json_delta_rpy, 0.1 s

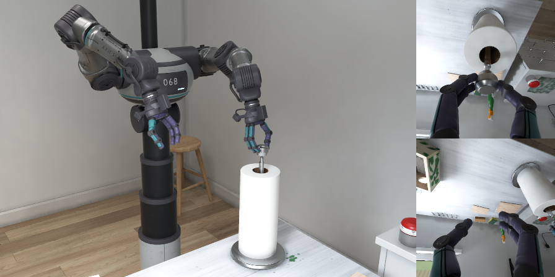R 453 -217 1106, 46 11 -88, -33 94 -6, 35, tips 0 -23 96, 8 22 96, -8 23 97. L 502 16 1061, 34 2 -94, -6 100 0, 24, tips 0 20 96, 8 -15 97, -8 -16 97. Camera 1269 -686 1422, -77 55 -31, 58 82 0

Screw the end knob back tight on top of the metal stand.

{"left": {"position": {"x": 0.2, "y": -0.1, "z": -1.3}, "grip": 0.11}}
